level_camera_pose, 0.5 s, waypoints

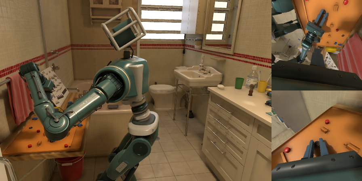R -452 571 908, -37 57 -73, -89 0 45, 19. L -446 339 925, 6 82 57, -99 0 11, 0. Base. Camera 590, 0 30 95, 100 -2 0
R387643477463557427411500545019 L388585481506582557401500511000 B500500500

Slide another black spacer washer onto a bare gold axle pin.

R388638479462558428412500547016
